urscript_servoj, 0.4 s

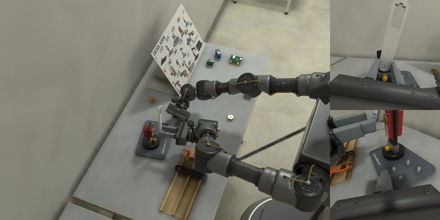R joints 71 3 -122 20 15 57 -93, 719 -9 24, 11 89 -45, 99 -10 3, 0. L joints 82 -1 -115 75 -61 -90 -17, 712 72 124, 97 22 -2, 21 -95 -25, 31. Torso joints 690. Base. Camera 176 1032 1657, 30 -55 -78, -90 -43 -3
servoj([1.2367, 0.0499, -2.1236, 0.3475, 0.2583, 1.0034, -1.6292]) # right
rq_move(255) # right
servoj([1.4245, -0.0123, -2.0091, 1.3095, -1.0636, -1.5765, -0.3028]) # left
rq_move(184) # left
set_torso([0.690])
set_base([0.000, 0.000, 0.0000])

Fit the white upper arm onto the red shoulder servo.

servoj([1.2192, 0.0457, -2.1263, 0.3349, 0.2417, 1.0125, -1.6350]) # right
rq_move(254) # right
servoj([1.4948, -0.0750, -2.1904, 1.2036, -0.9625, -1.3969, -0.2557]) # left
rq_move(254) # left
set_base([0.000, 0.000, 0.0001])
